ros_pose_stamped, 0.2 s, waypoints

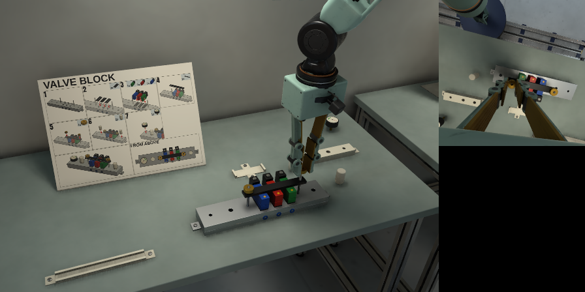R 417 -431 130, 0 0 -100, 100 10 1, 23. Camera 928 338 823, -28 -76 -58, -94 34 1
pose: {position: {x: 0.4170, y: -0.4308, z: 0.1301}, orientation: {x: 0.672, y: 0.741, z: 0.002, w: 0.002}}
gripper: {position: 0.0231}

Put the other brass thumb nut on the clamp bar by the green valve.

pose: {position: {x: 0.4170, y: -0.4308, z: 0.1281}, orientation: {x: 0.672, y: 0.741, z: 0.002, w: 0.002}}
gripper: {position: 0.0003}
